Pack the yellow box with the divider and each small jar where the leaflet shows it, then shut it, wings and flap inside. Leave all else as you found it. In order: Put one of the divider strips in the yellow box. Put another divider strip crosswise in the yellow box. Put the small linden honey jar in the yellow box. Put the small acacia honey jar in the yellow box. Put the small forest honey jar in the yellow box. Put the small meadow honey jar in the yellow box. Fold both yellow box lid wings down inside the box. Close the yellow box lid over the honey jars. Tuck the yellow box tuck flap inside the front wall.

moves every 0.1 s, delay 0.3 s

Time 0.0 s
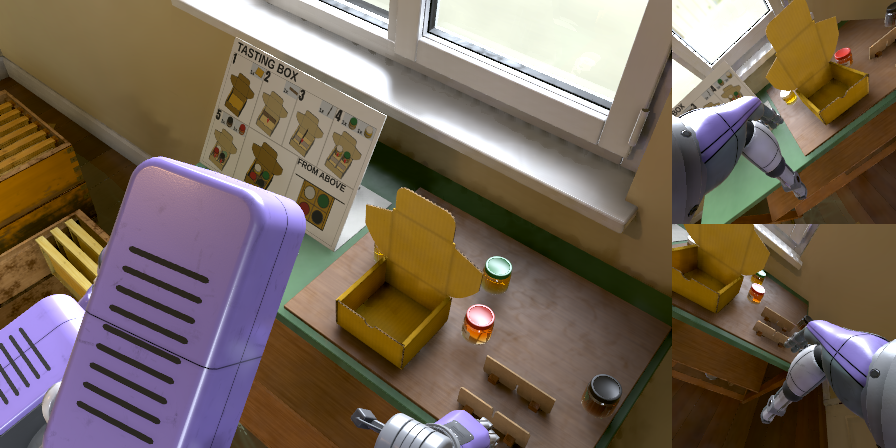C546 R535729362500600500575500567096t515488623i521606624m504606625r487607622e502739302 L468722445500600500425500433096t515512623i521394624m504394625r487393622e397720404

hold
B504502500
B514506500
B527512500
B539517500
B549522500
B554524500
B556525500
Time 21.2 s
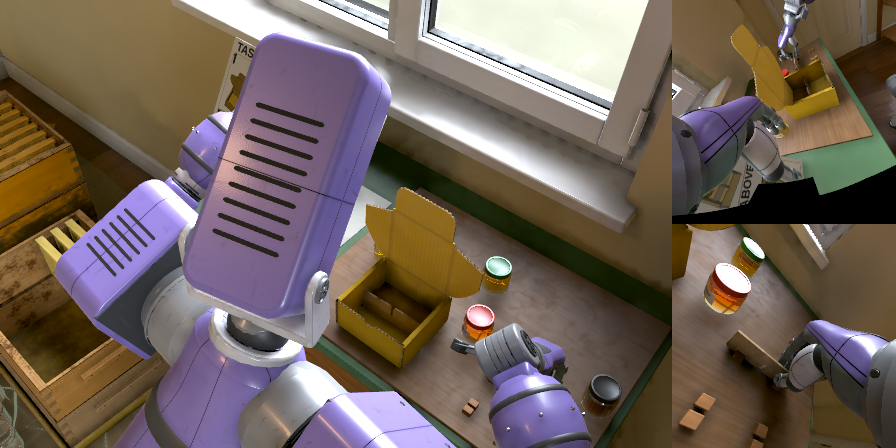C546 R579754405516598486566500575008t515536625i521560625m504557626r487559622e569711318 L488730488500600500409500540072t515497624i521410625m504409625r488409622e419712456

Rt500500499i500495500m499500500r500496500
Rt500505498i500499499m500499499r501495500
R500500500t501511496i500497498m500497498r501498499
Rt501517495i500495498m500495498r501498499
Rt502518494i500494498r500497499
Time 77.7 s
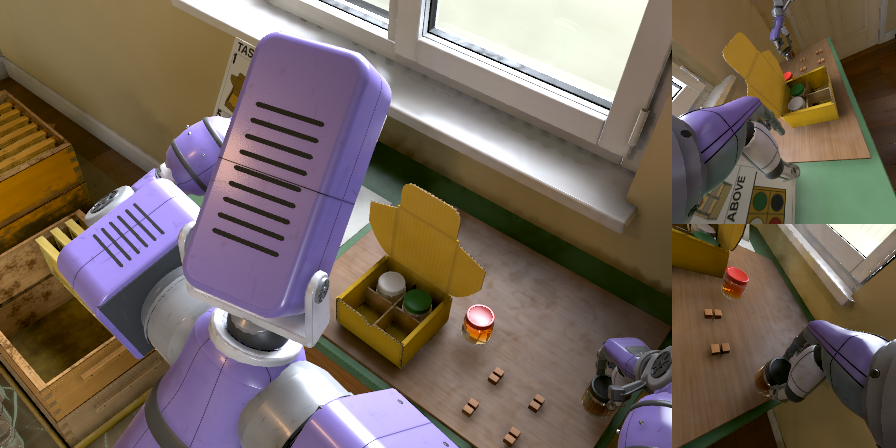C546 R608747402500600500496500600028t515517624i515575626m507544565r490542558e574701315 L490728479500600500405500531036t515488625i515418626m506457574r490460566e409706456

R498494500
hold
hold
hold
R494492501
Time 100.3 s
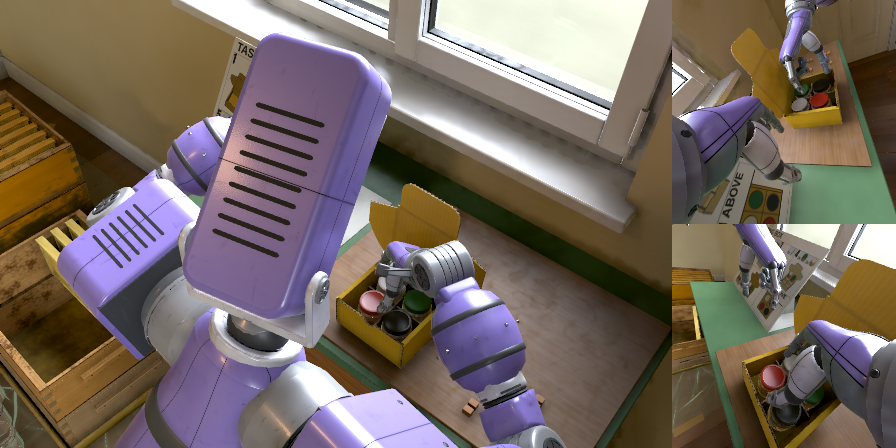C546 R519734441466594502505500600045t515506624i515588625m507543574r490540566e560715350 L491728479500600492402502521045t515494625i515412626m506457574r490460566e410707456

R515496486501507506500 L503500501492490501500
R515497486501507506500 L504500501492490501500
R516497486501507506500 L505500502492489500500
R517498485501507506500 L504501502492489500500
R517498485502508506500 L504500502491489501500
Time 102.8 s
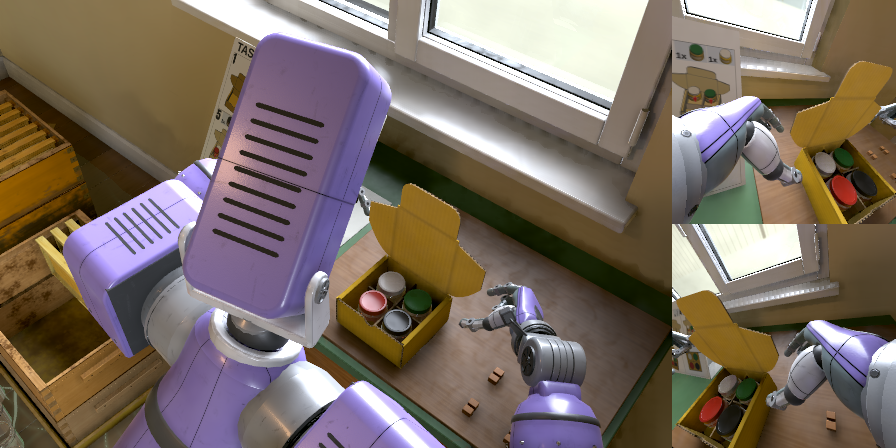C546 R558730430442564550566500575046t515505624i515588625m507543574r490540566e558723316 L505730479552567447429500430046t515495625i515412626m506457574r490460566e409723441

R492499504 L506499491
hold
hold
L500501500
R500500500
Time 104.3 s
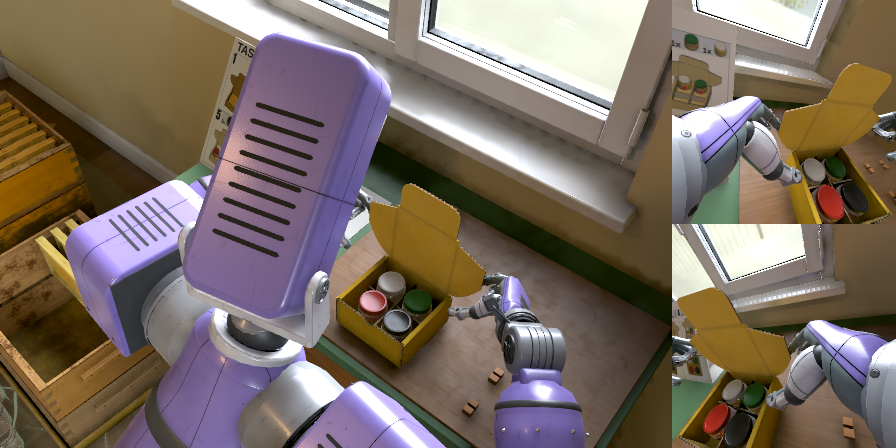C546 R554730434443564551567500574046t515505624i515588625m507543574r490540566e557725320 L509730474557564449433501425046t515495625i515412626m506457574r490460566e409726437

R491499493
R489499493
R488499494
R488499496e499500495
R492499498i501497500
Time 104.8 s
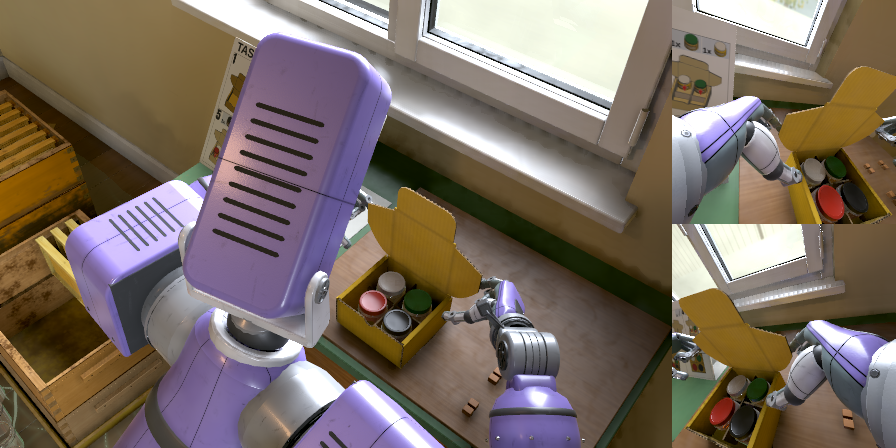C546 R550729431443564551567500574047t515505624i515590625m507543574r490540566e555726317 L509730474557564449433501425046t515495625i515412626m506457574r490460566e409726438

Ri501496500
Ri501495500 L500500500
Ri501495501
Ri501495501 L500499501
Ri501494501 L502496504
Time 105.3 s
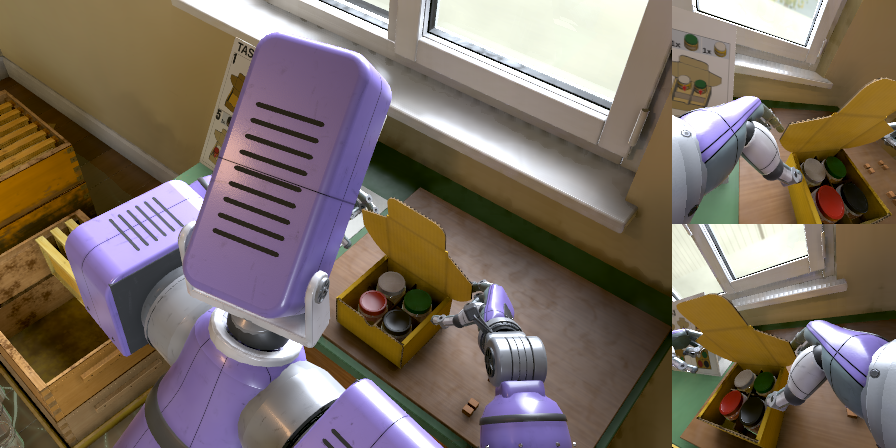C546 R546729430443565551567500574048t515505624i515591625m507543574r490540566e555726316 L509730474557564449433501425046t515495625i515412626m506457574r490460566e409725437

L504492507
L507490509
L509489510
Ri501495500 L511490510
L512491508
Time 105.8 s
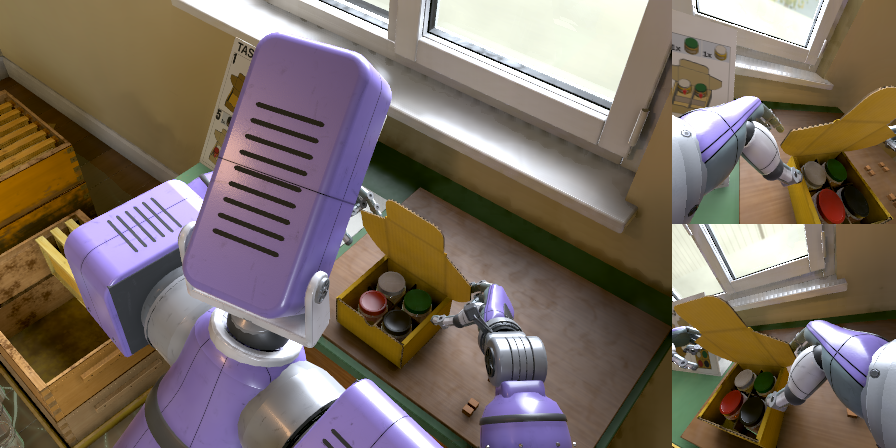C546 R546729430443564551567500574047t515505624i515589625m507543574r490540566e555726316 L510728476557565449433500425046t515495625i515412626m506457574r490460566e412724441

L513493507
L512494505500500500500
L507496503
hold
hold
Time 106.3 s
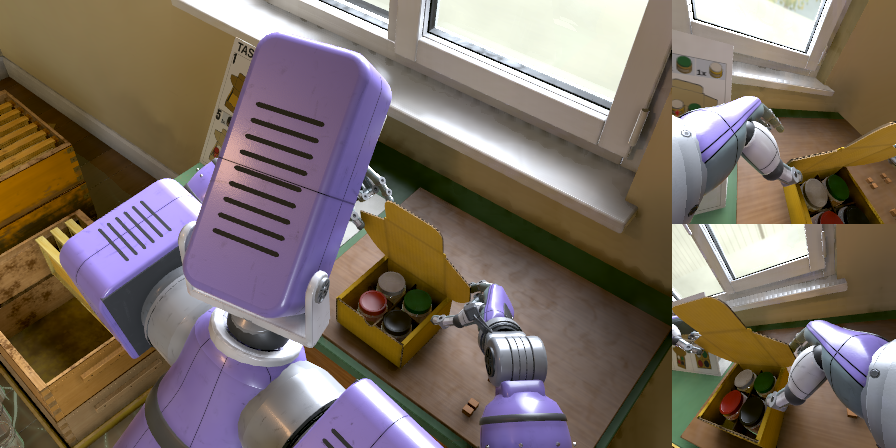C546 R546729430443565551567500574046t515505624i515588625m507543574r490540566e555726316 L517723481557564449433500426046t515495625i515412626m506457574r490460566e418722446

hold
Ri501497501 Lt500499500
R499500499
R498501498
R496502497
R493502496i500496500
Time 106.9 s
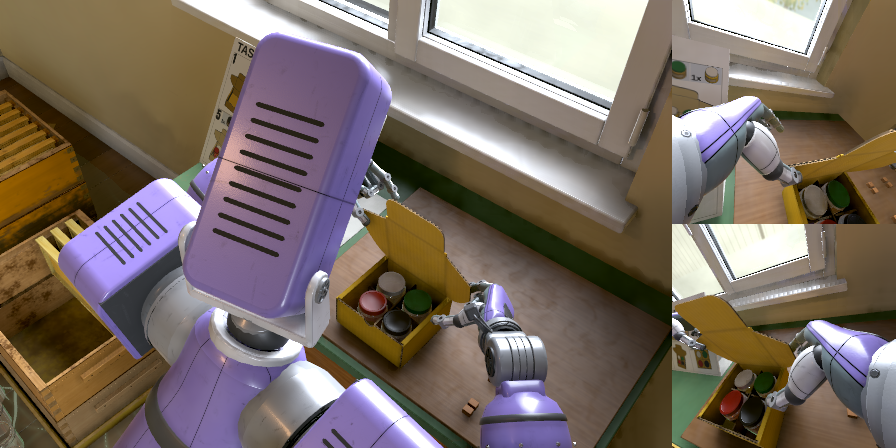C546 R546729429443564551567500574046t515505624i515588626m507543574r490540566e555726316 L518722481557564449433500426046t515496625i515412626m506457574r490460566e419722447

R491502496 Lt501498500
R489502496 L500500500t501498499
R489502497
R488502497
R488502499 Lt500499500
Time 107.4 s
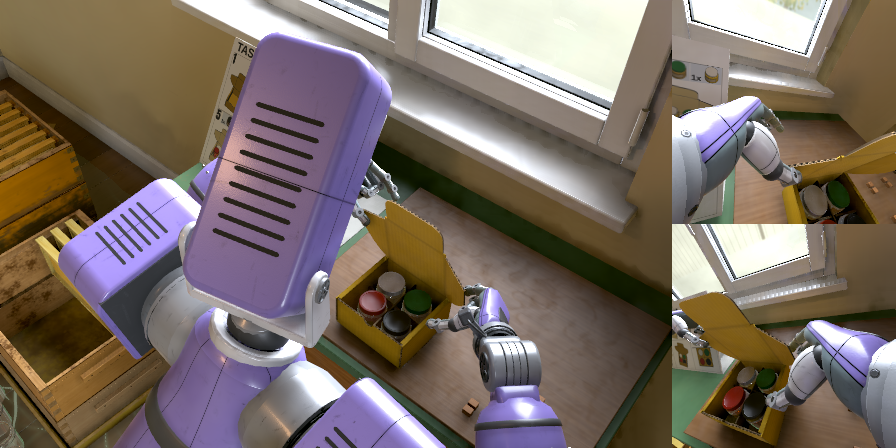C546 R543730428444565552567500574047t515505624i515589626m507543574r490540566e554727314 L518723481557564449433500426046t515495624i515412626m506457574r490460566e419722447

R487502500
R488501501i501495500
R488501502
R489501503
R489501503 Lt500500501
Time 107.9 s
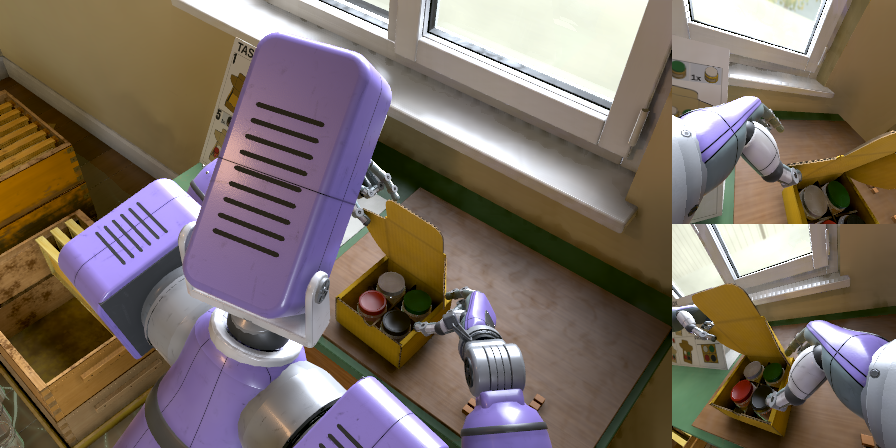C546 R538730427444564552567500574047t515505624i515589625m507543574r490540566e551729314 L518723481557564449433500426046t515495624i515412626m506457574r490460566e419722447

R491501503
R492501503
R494501503
hold
hold
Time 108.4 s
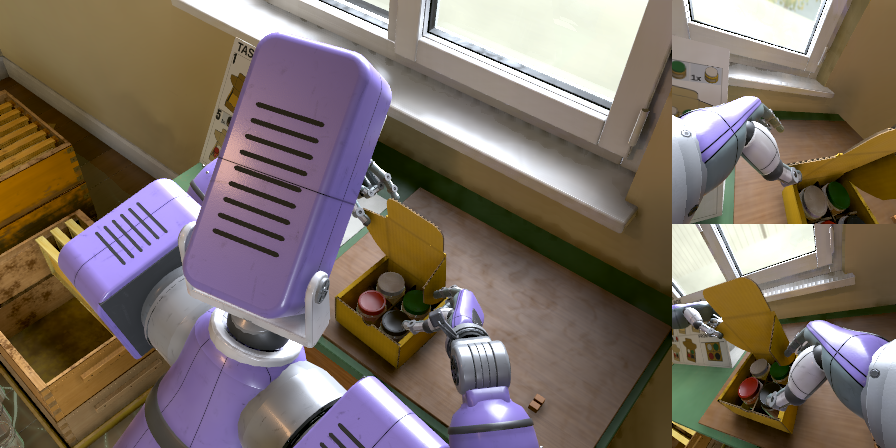C546 R534730428443564552567500574046t515505624i515587625m507543574r490540566e549731316 L518722481557564449433500426045t515495625i515412626m506457574r490460566e419722447

Ri501499500
Ri501500500
Ri500501500 L496503499
L491507496
Ri500502500 L486510493e489506488
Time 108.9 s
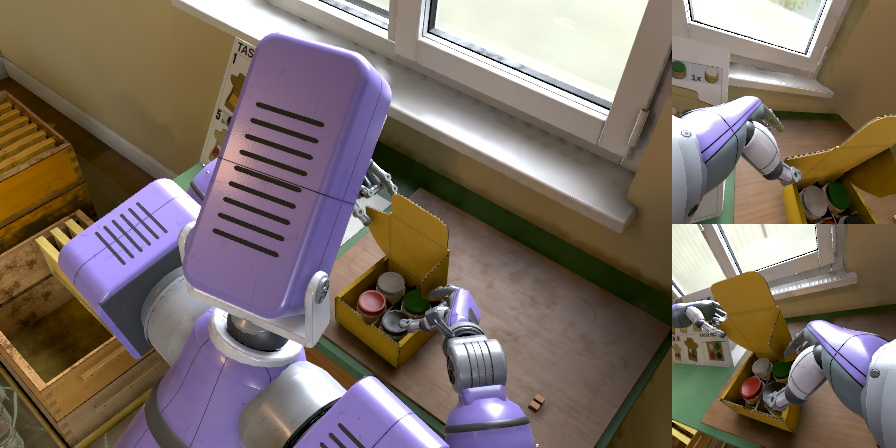C546 R533730429443564551567500574045t515505624i515586625m507543574r490540566e548731317 L518722481557564449433500426045t515495625i515412626m506457574r490460566e419722447

L485510491
L486508490
Ri500502500 L487507489
L488506487
Ri500502501 L488506485
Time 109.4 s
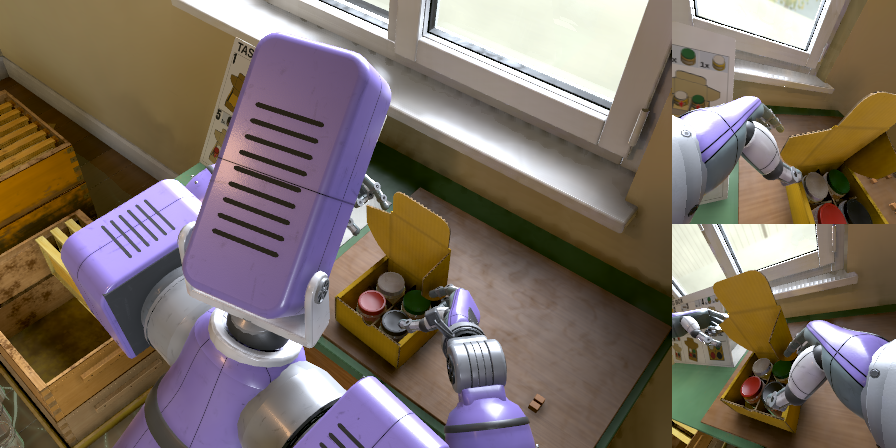C546 R533730429443564551567500574046t515505624i515587625m507543574r490540566e548731317 L511727478557564449433501425045t515495625i515412626m506457574r490460566e413724441

L489504486
L490503487
L492502488
L493502488
Ri501502499 L494502488i500503500
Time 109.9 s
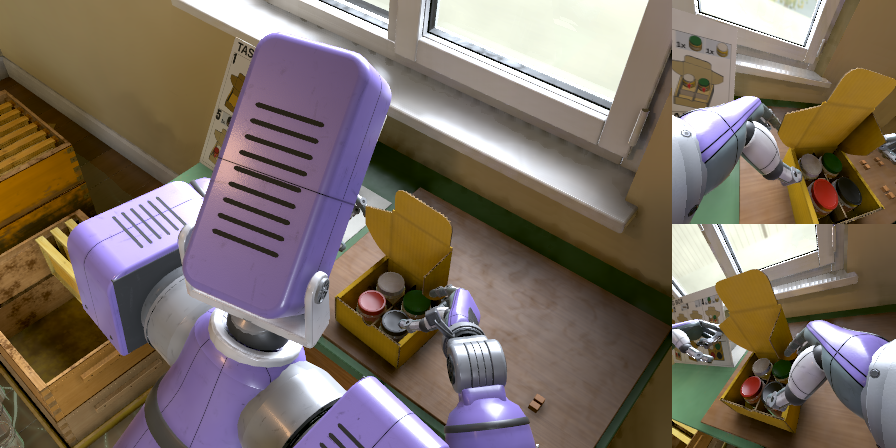C546 R533731429443564551567500574046t515505624i515588626m507543574r490540566e548731317 L505729471557565450434501425046t515495625i515410625m506457574r490460566e406726434

L496502487
L498501490i500505500
L499501495i500505500
Li500505501
L500500499
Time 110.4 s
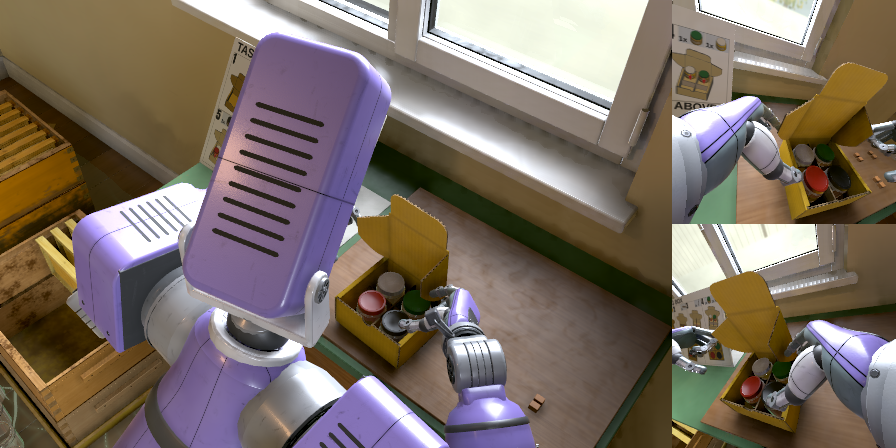C546 R533731429443565551567500574047t515505624i515589625m507543574r490540566e548731317 L503730465557564449434500425047t515495625i515409625m506457574r490460566e402726429

Li500505501
L500501497
L501501492i501505500
Ri501501500 L502502489
R500500500 L502502488
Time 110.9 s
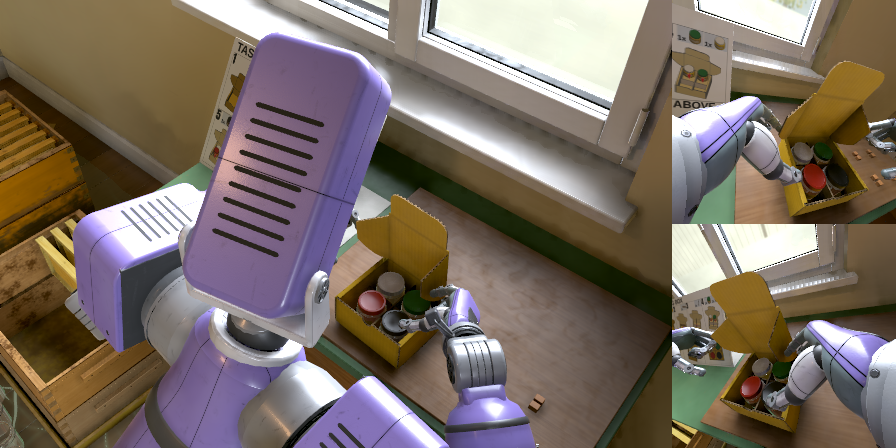C546 R533731429443564551567500574047t515505624i515589625m507543574r490540566e548731317 L503730464557564449433500425046t515495625i514411626m506457574r490460566e402726429

L502501488i501502500
R501500500 L503500489
L504500490i501501500
R502500499 L505501491
L505501492
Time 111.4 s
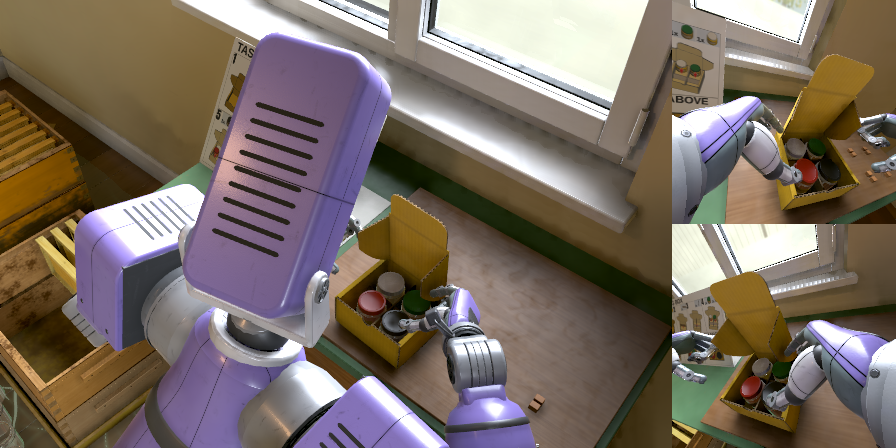C546 R533731429443564551567500574047t515505624i515589625m507543574r490540566e549731317 L504730458557564449433500425045t515495625i515413625m506457574r490460566e401728426

R501500499 L505500494i500501500
hold
L502500498
Li501500501
hold
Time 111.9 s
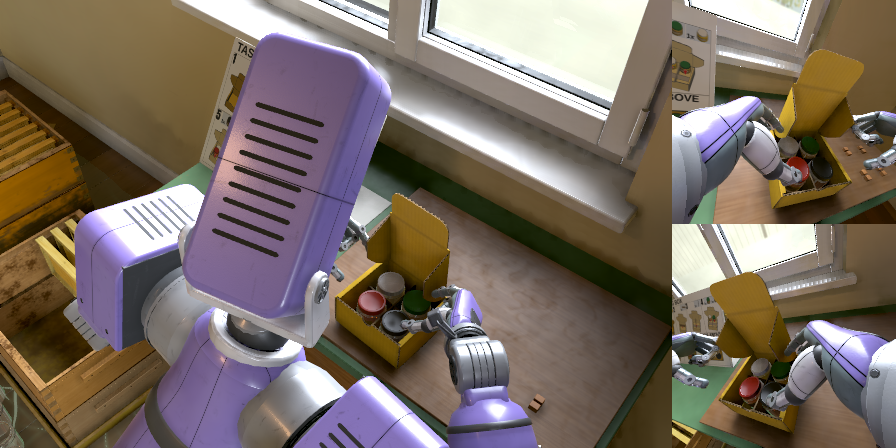C546 R534730428443564551567500574047t515505624i515589625m507543574r490540566e549731316 L506730455557564449434500425045t515495625i515413625m506457574r490460566e402729425

hold
hold
Ri500499501
R499501500 L500501499i500500499
R498503498 L499503498
R497505497i500499500 L497505497i500499499
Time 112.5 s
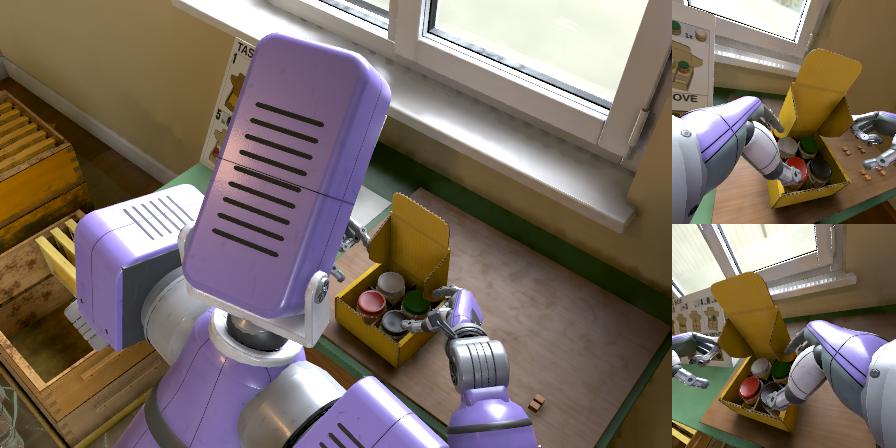C546 R534730428443564551567500574047t515505624i515589625m507543574r490540566e549731316 L506730455557564449433500425045t515495625i515412626m506457574r490460566e402729425

R496506496 L496506496
R495507496 L496506495
R495508496 L496507495
R496508496 L496509495i500502501
R496509496 L497509496
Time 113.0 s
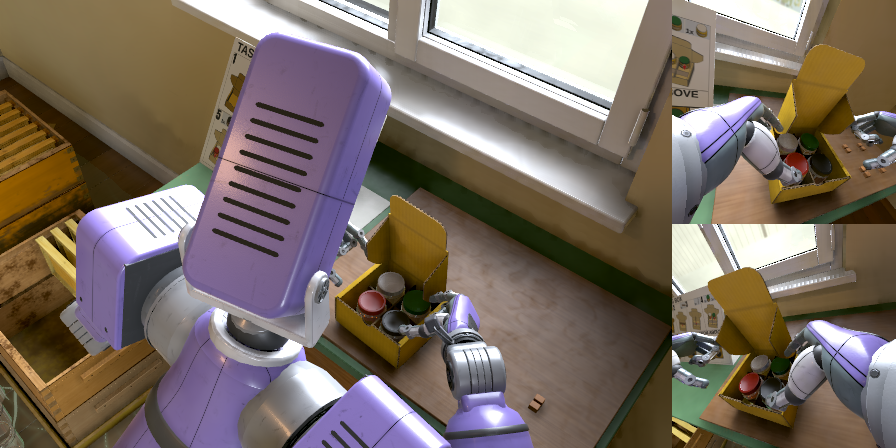C546 R532733427443565551567500574047t515505624i515589626m507543574r490540566e547731314 L504733453557564449434500425046t515495625i515410625m506457574r490460566e400729422

R496509497 L498509497
R498508497 L498509497
R498508498 L497509497
R499508498 L497508498
R499508499 L498508499
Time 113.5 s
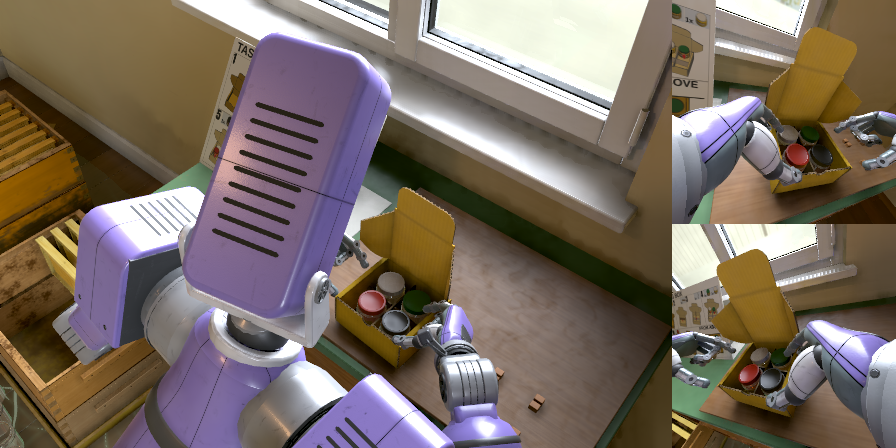C546 R530737425443564551567500574046t515505624i515588626m507543574r490540566e545732310 L503737451557564449433500425045t515495625i515412626m506457574r490460566e399729418

R499507499 L499507499
R499505499 L500505499
L500502500
hold
R500500500
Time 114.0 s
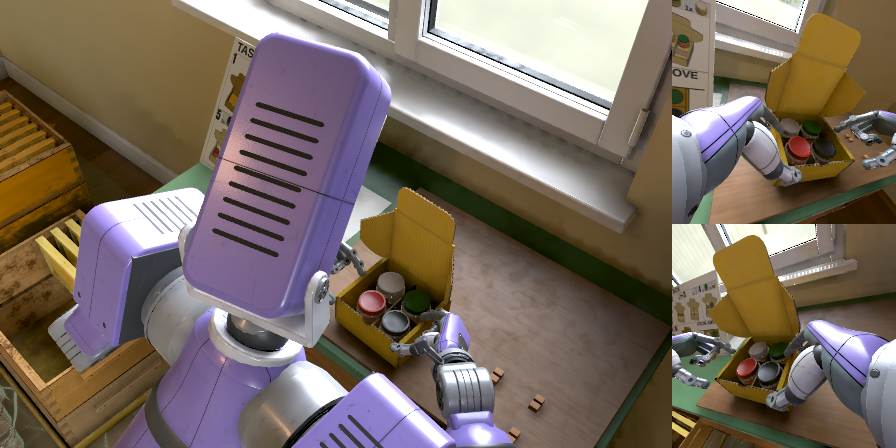C546 R530741424443564551567500574046t515505624i515588626m507543574r490540566e543733309 L502741451557564449433500426045t515495625i515412626m506457574r490460566e398730416

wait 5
R504498497 L494498508500502500500t500497500i500504500e499498505
R507496493500501500500 L488495515500504500500t500491500i500510500
R510494492 L485494519500506500500t500490500i500510500
R509494492500501500500 L486493519500507500500t500491500i500511500
R510492493500502500500 L489491520500507500500t500492500i500505500
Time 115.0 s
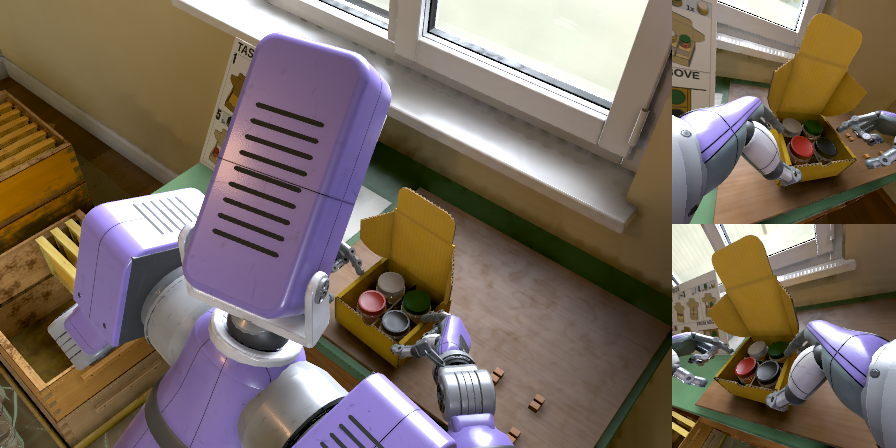C546 R531740423444564552567500574046t515505624i515588626m507543574r490540566e544732307 L499740454556564448431500427041t515492625i515416626m506457574r490460566e397728418

R510491494 L493489520500508500500t500501499
R510489496 L498487523500509500500t500494499i501510498m500500499r500500498
R511488497 L505485525500510500500t500498500i500502500m500500501r500501500
R511486498 L511484527500511500500t500495499i500506499m500500499r500501500
R511485500 L516484527500510500500t500499500i500496500m500500501r500500501
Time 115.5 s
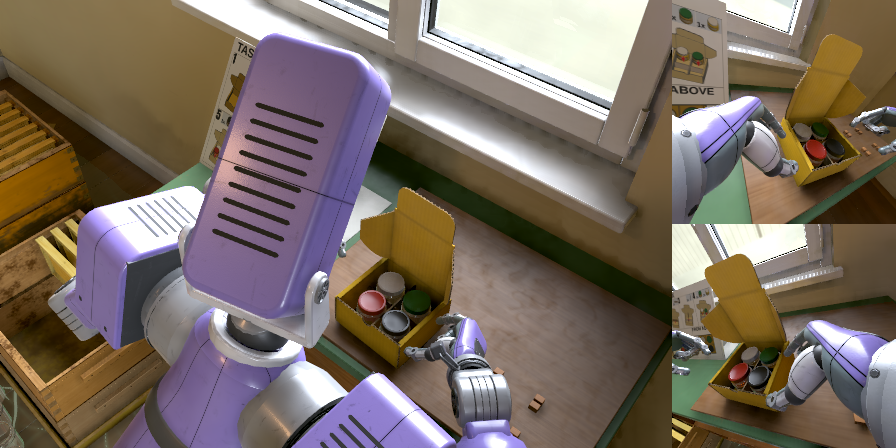C546 R536736419445564553569500572046t515505624i515588626m507543574r490540566e547729304 L494735464548564440422500438026t515483624i515426625m506457574r490460566e398723431

R511485503 L519485523500509500500
R510488505 L522486517500509501500t500501501
R508489508 L526488512500508501500
R507489511 L528490509501507500500
R504491512 L527493504501506500500
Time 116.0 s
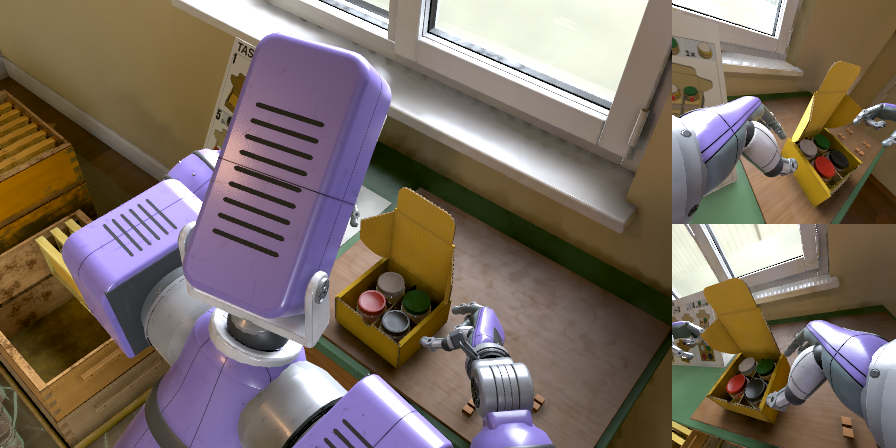C546 R542729420445565553569500572046t515505624i515588626m507543574r490540566e553726306 L502727476535564432411500454023t515479624i516427625m506457574r490460566e412716449

R500492511 L524494500500504500500
R497494510 L521495495500502500500
R495495509 L518496493500501499500
R496497505 L511498495
L504499498500500500500
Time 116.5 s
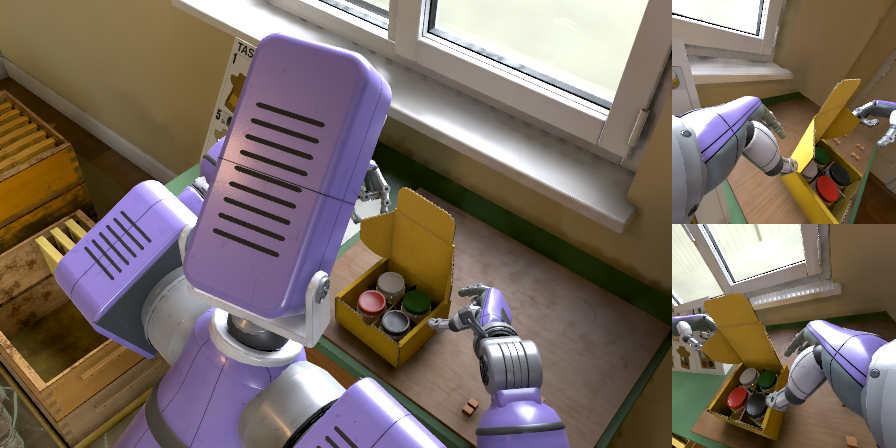C546 R543724426444564553569500573046t515505624i515588626m507543574r490540566e555726314 L515723478528564429407499463023t515480625i516426625m506457575r490460566e427714457

hold
hold
R497500501 L500500495
R493500501 L500500491
R490500501 L500500490
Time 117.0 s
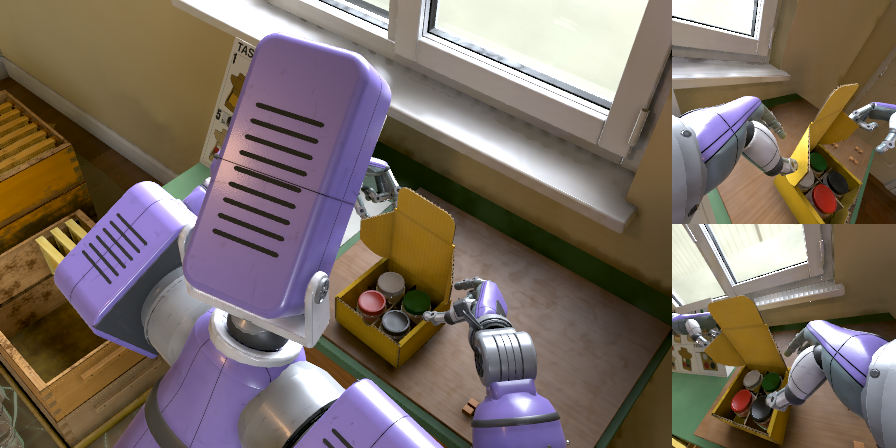C546 R542723427445564553569500573046t515505624i515588626m507543574r490540566e555726316 L518722476528564429407500464023t515480625i516426625m506457575r490460566e429715457

R491500501 L501500490i499500501
R492500502 L502500490
R492500503 L502500491t500500499
R493500504i500500499 L503500492
R493500504 L504500493
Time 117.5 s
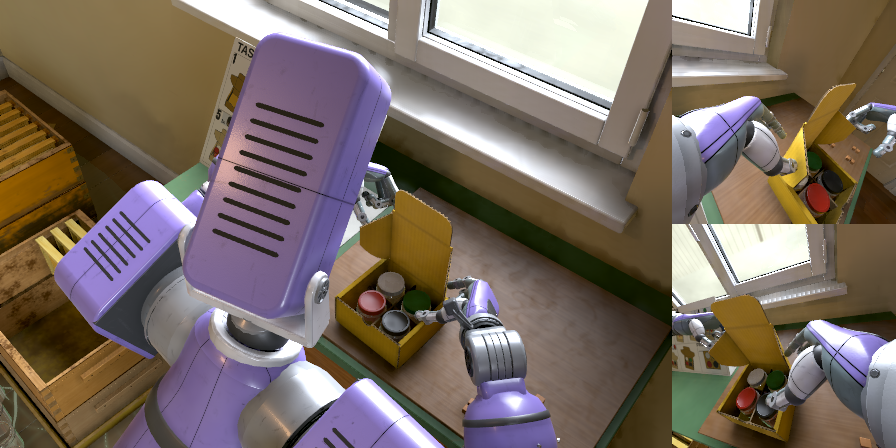C546 R538723428445564553569500572046t515505624i515588626m507543574r490540566e553728317 L519722471528564429407500464023t515480625i515426626m506457575r490460566e427716455

R494500504 L504500493
R495500504 L503500494t502500500
R496500503 L503500495
R497500503i501500501 L503500496t503500501
R498500502
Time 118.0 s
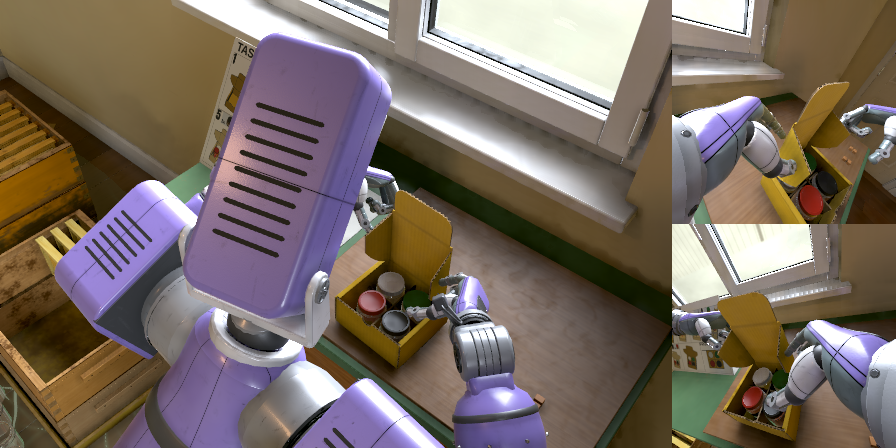C546 R535723429445564553569500572046t515505624i514588625m507543574r490540566e552729320 L520722468528564429407500464024t514480624i515426626m506457574r490460566e427717454

Ri502500501 L501500499
hold
Ri502501500 Lt503499500
hold
R499500500
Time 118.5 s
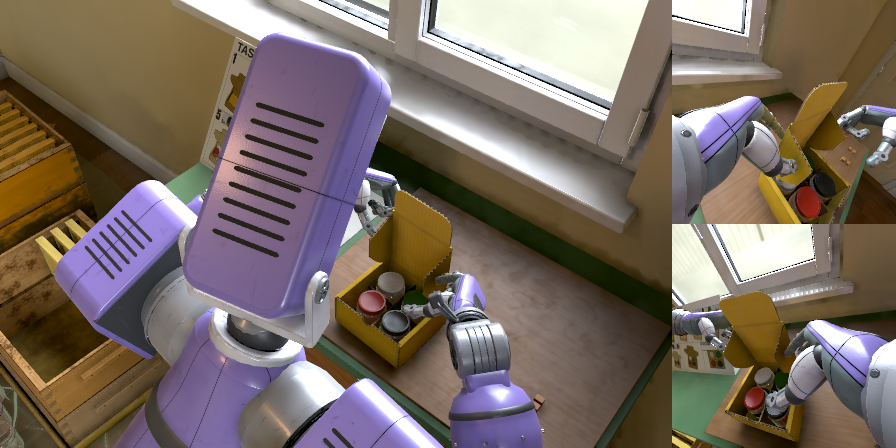C546 R534723430445565553569500572046t515505624i515588626m507543574r490540566e551729321 L521722467528564429407500464024t514480625i515426626m506457574r490460566e427717454

R497501498 L499500497502500498500
R495503496i501500500 L498500494505500496500t503500500
R494505494e498500492 L495501492508500493500
R493506493 L493502491509500491500
R493507493 L491503491510500490500
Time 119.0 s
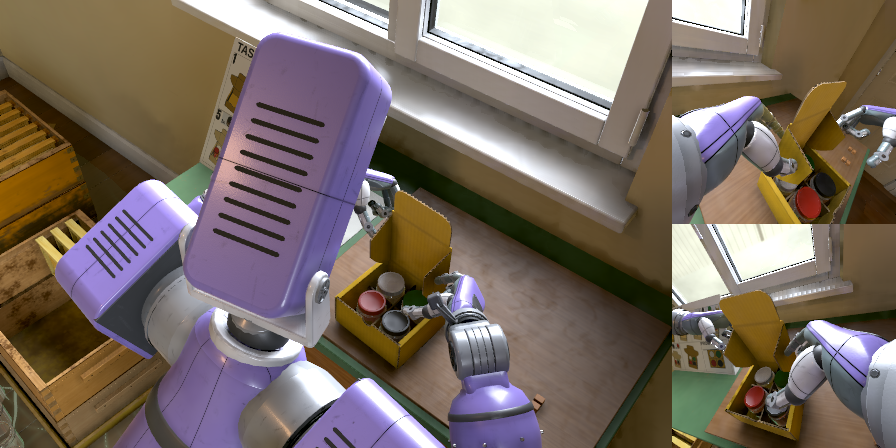C546 R534724429445565553569500572047t515505624i516590625m507543574r490540566e551730320 L521722466530566431407504464024t515480624i515426626m506457574r490460566e426718453

R493508493i500498500 L491504490511500489500
R493509494 L491505490512500488500
R492510494i500498500 L491506490511500489500
R494509494500500500500 L493506491510500490500t501500500i500501499
R495508495i500498500 L494505492508500492500
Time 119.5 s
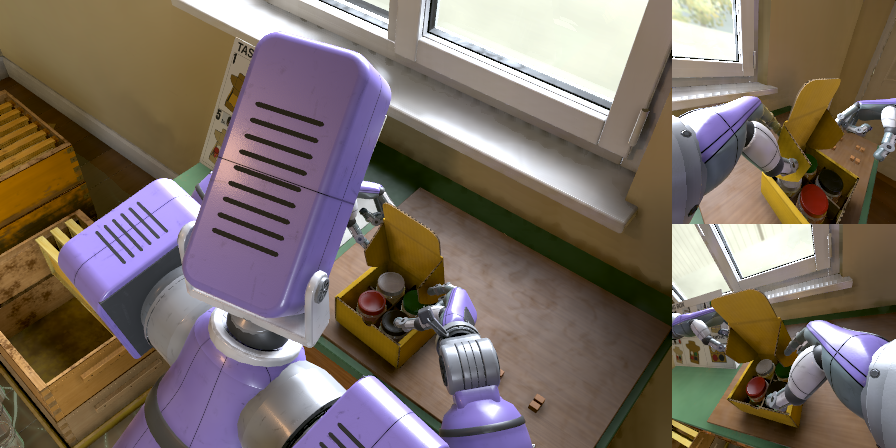C546 R530727426445564553569500572047t515505624i515589625m507543574r490540566e548731315 L517724462543571445410529467024t516480624i515426626m506457574r490460566e416723444

L496503495505500495500t500499500
L499502498
Ri500498501 Lt500499500
Lt500493499i501507499m500500498r500500499
R499501500 L500501499500500500500t500487498i502513498m500500497r500500497
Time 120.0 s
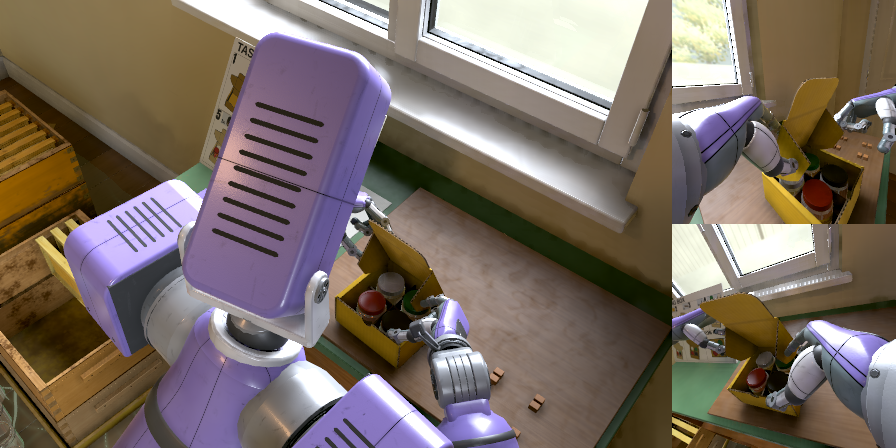C546 R528730424445564553569500572046t515505624i515588625m507543574r490540566e546732312 L514726459552572454414543471023t516480624i515425625m506457575r490460566e412727437

R499503499i501499500 L499502497503500497500t500484497i502516497m500500497
R498504498i501500500 L497504495505500495500t501490498i501512498m500500497r500500497
R497505497 L495505494507500493500t502495499i501509499m500500497r500500497
R496507497i501502500 L494506494508500492500t501500500i500505499m500500497
R496508497 L494507494509500492500t501502501i500503500m500500497r500500497
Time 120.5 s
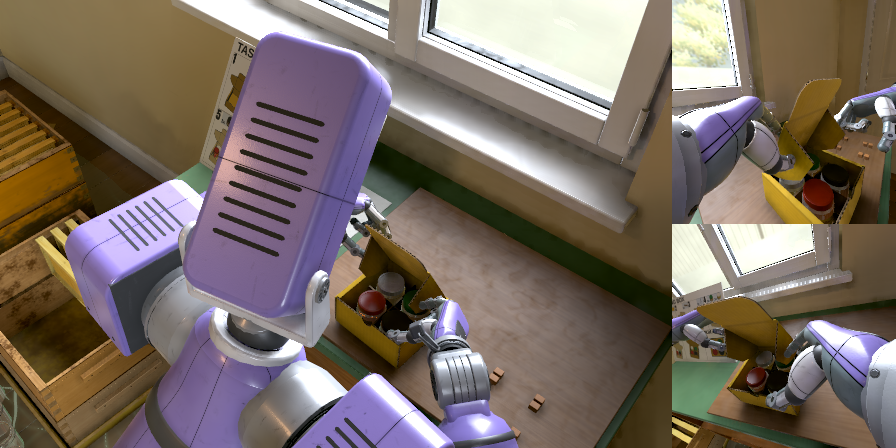C546 R528731423445564553569500572045t515505624i515586626m507543574r490540566e546732311 L514727458554572456416547473011t514470623i515431625m506457571r490460563e411728434

R497508497 L494508494509500492500t501503501i500502500m500500497r500499498
R497508498i501502500 L495508495508500492500t502503501i500501500m500499499
R498508498 L496507495507500493500i500501500m500500501r500499501
R498506499 L497506497505500495500i500500499m500500503r500500502
R499504499 L498504497503500497500t501502500m500500503r500500503
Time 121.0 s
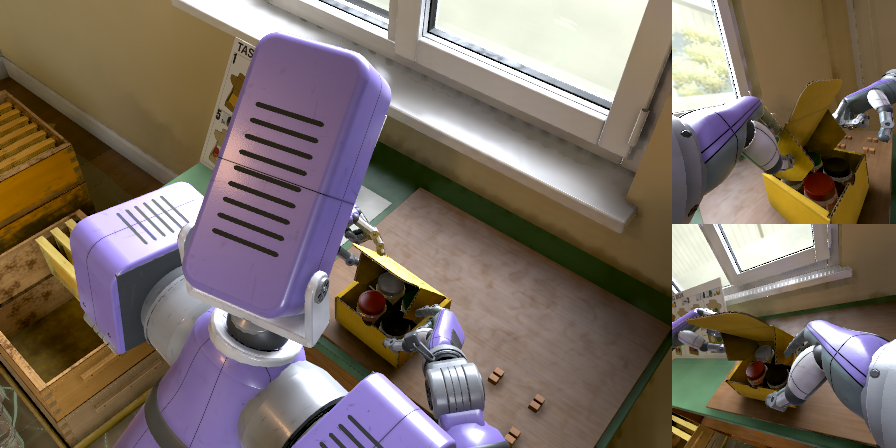C546 R526735422445564553569500572046t515505624i515588626m507543574r490540566e543733308 L512730456565569467424562482014t514473624i515430625m506456567r490459559e409733424

R499502500i500501499 L499502498502500498500m500500503r500501503
L500501499i500500501
Lm500500502
Lr500500501
R501500500t500503500i500495500
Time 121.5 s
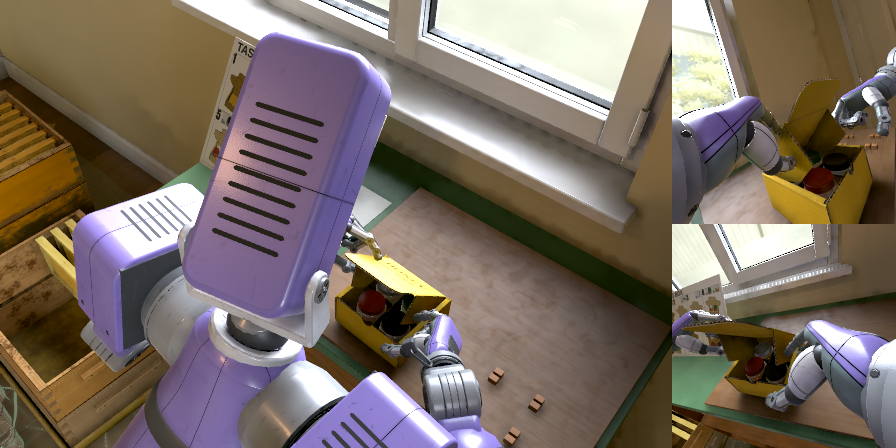C546 R526737421445564553569500572047t515505624i515589625m507543574r490540566e542733307 L511732455568567472428568485017t514475624i515429625m506457571r490459563e409735419

R505496496t500505500i500492501 Lt501501501m500500501r500500501
R510491492t500505500
R511486493t500505500i500494500 Lr500500501
R510482497t500504500i500498500
R508478500t500502500i500497500
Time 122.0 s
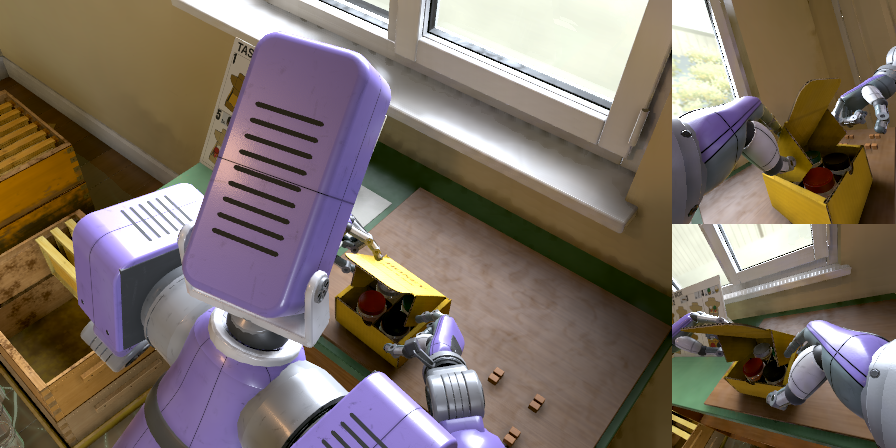C546 R528735420445564553569500572040t515509624i515583625m507543574r490540566e544732305 L511732455568567471428567485018t514476624i515428626m506457572r490460564e409735419

R508476502t501508500i501491500m500500498r500500499e516492510
R507474503t500501500i500499500m499500500r500500501 Lm500500501
R507472504i500502500
R505471507m500500501r500500501
R503470510501500501500t500499500
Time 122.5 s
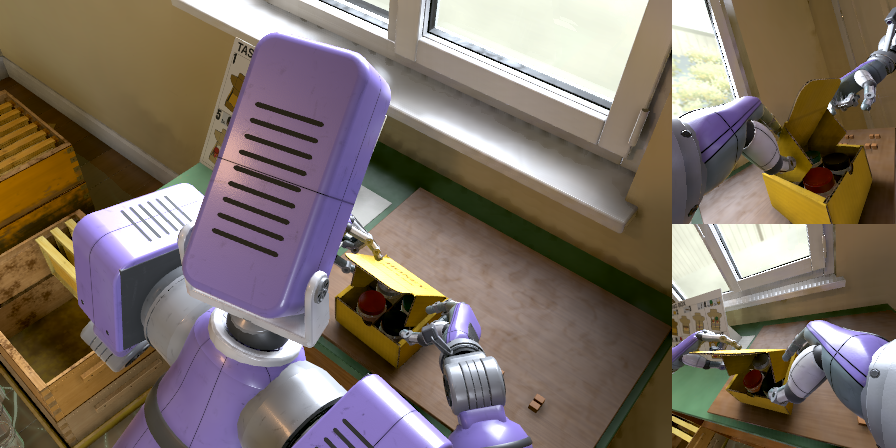C546 R532724419445565553569500572029t515516624i516575625m506544573r490540565e551728309 L511732455568567471428567485018t514476625i515428626m506457572r490460565e409735419

R499474513i500501500
R496478515501500501500
R494488516
R492496516
R490500517
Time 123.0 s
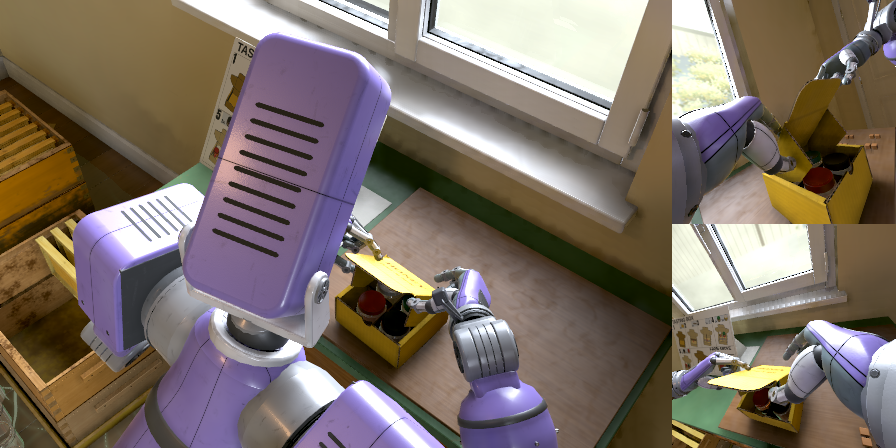C546 R533710425444563554569500572034t515513624i515580625m506543574r490540566e557725322 L511732455568567471428567485019t514476625i515428626m506457573r490460565e409735419

R489500515
R493500510
hold
R500500500
hold
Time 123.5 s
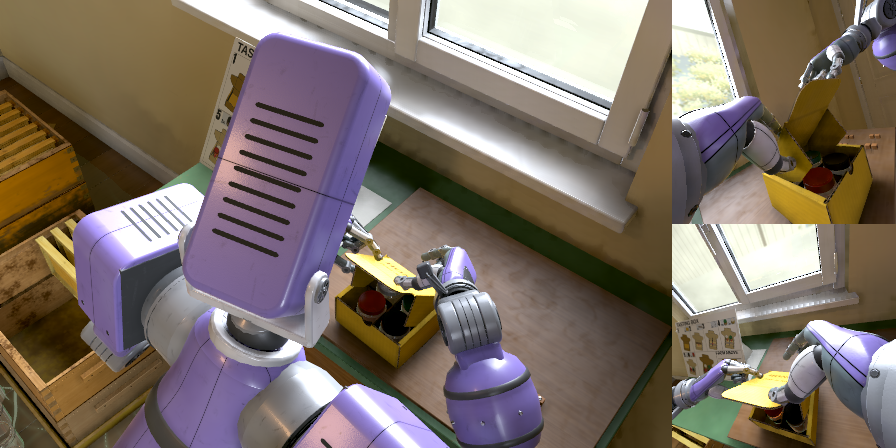C546 R528709433444563554569500572034t515513624i515580625m506544574r490540566e555726332 L511732455568567471428567485019t514476625i515428626m506457573r490460565e409735419

R499501500
R498504498
R496507495
R495508494501500499500
R495509494
R495511494501500499500
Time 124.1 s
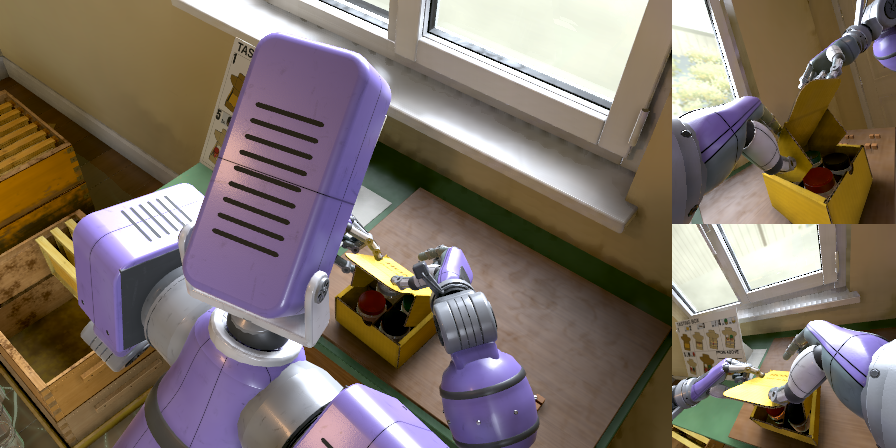C546 R527710432444563554569500572034t515513624i515580625m506544574r490540566e554727331 L511732455568567471428567485019t514476625i515428626m506457573r490460565e409735419

R495512495502500498500 Lt501501500i500500499m500500501r500500501
R496512496502500498500t498499500 Lt501502499i500498499
R497512497502500498500 Lt502502499
R499508498 Li500498500
Rt497499500e502499496
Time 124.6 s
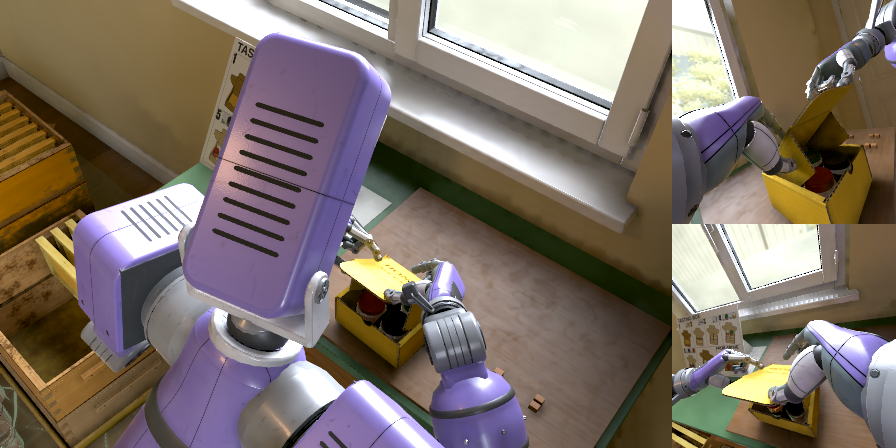C546 R525715429446563556569496572033t516514624i515580625m506544574r490540566e550730325 L511732455568567471428567485022t513480625i515429625m507457574r490460565e409735419

R500501500 Lt503497500
hold
R500501500499500501500t497499500 Lt503496500
R499502499497500502500 L501501499t504495500
R498503498496500504500 L501502498
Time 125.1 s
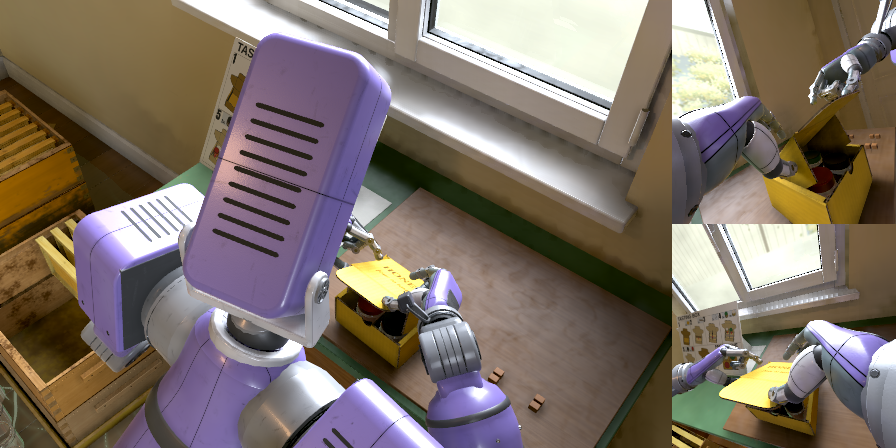C546 R524717429446563556569495572033t516514624i515580625m506544574r490540566e550730322 L511732455568567471428567485026t514483624i515427625m506457574r490460566e409735419

R496504496499500502500t497498500 L501502497t504494500
R495506495502500498500 L501502497
R494508494504500496500 L500503497
R494508494505500496500t498497500 Lt503494499
R496509495505500496500t499496500 L500502499
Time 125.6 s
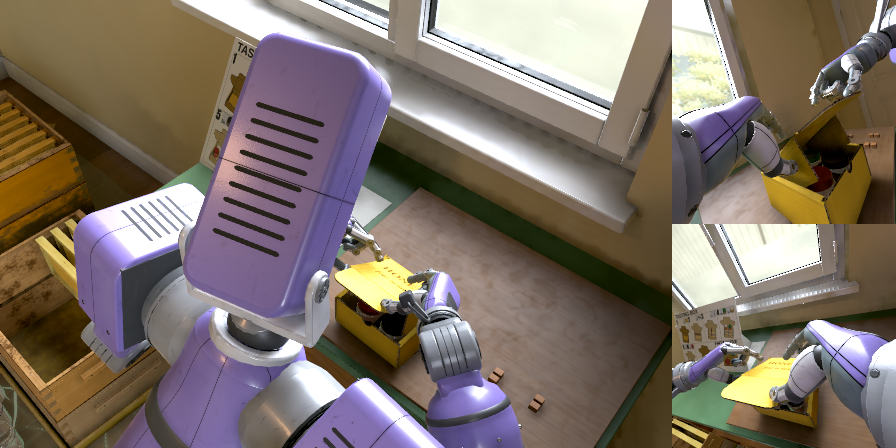C546 R523719428445563555569498572032t514515624i515580625m506544574r490540566e549731322 L511733454568567471428567486025t515482625i515427625m506457574r490460566e409735419

R497510496504500495500 L500501499t503494499
R497511497504500496500 Lt503494499
R497511498504499496500t498495500
R498508499t498494500
Rt497494500
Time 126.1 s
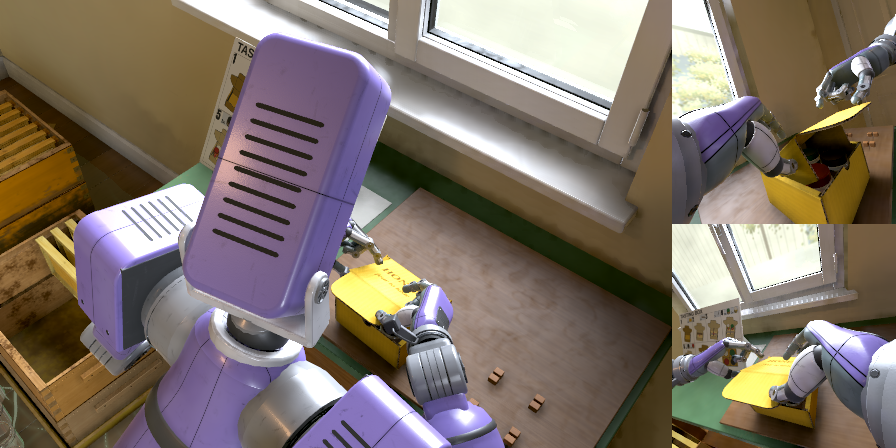C546 R521724426450562560569487571032t516515624i515580625m506544574r490540566e545733314 L511734454568567471428567486023t515480624i515427625m506457574r490460566e409735418

hold
hold
Lt502495500
R501503500501501499500t496496500
R502506500502501498500
